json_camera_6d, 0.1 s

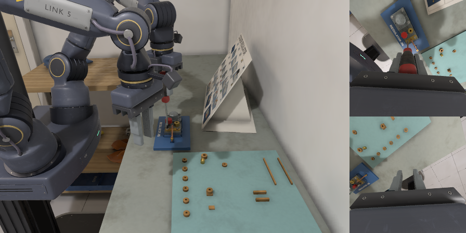R -68 41 574, 4 88 47, -51 43 -75, 26. L -31 -84 834, 4 88 47, 80 26 -55, 29. Base. Camera 1350, -4 -88 -47
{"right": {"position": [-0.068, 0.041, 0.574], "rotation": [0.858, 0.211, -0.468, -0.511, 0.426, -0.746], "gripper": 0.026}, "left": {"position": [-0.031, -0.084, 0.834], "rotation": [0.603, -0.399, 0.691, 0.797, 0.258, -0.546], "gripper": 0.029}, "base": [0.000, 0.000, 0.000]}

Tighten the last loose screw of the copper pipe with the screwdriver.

{"right": {"position": [-0.068, 0.041, 0.574], "rotation": [0.858, 0.211, -0.467, -0.511, 0.426, -0.746], "gripper": 0.026}, "left": {"position": [-0.032, -0.082, 0.836], "rotation": [0.866, -0.266, 0.423, 0.498, 0.394, -0.772], "gripper": 0.001}, "base": [0.000, 0.000, 0.000]}
